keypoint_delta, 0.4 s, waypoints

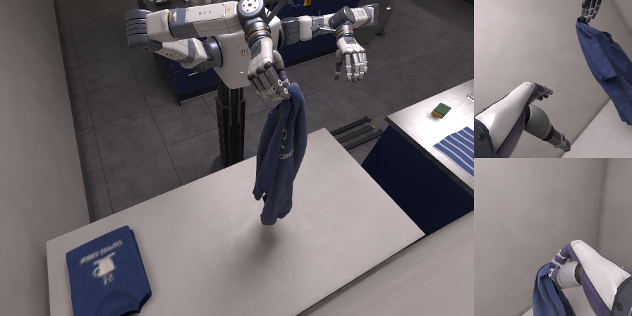R 120 406 492, 61 64 -47, -45 -21 -87, 0, tips 16 48 121, 17 62 126, 4 56 125, -12 51 122, -28 53 109. L 372 561 752, 2 82 -57, -3 57 82, 96, tips 15 12 123, 21 -106 124, 4 -106 125, -13 -107 122, -28 -104 102. Base. Camera 1183, 0 81 59, 100 0 0

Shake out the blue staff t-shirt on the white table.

R500516484504496500497504503t504526485i503475490m500492496 L500500500 B500500500
